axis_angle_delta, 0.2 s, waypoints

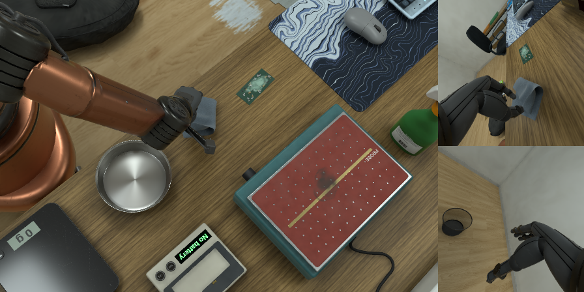R 537 16 993, 0 0 -100, 100 0 0, 81, tips 13 -10 103, 18 89 104, 3 90 105, -11 90 102. L 125 617 795, 0 0 -100, 96 -29 0, 9, tips 13 -24 105, 13 -55 106, 5 -36 62, -8 -34 55. Camera 558 632 1775, -35 4 -93, -4 100 6

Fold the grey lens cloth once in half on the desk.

right position: 0.0 0.0 0.0
left position: 0.3 0.8 -0.7; rotation: -0.06 -0.04 -1.00 0.6; gripper: 0.9; thumb: 0.0 0.0 0.0; index: 0.0 0.0 0.0; middle: 0.0 0.0 0.0; ring: 0.0 0.0 0.0
